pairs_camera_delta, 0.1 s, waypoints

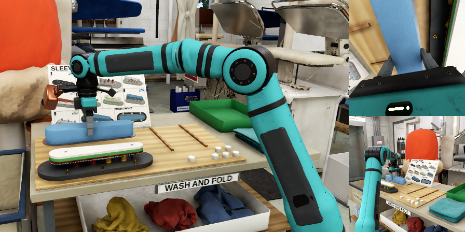R -303 46 1184, -4 96 29, 37 28 -88, 67. Base. Camera 490, 4 -96 -29

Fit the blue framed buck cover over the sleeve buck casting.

position x=+19 y=-20 z=-52 rotation rx=-0.1 ry=-0.2 rz=-0.1 grip=-10 | base forward=+1 left=+0 turn_left=-0.1
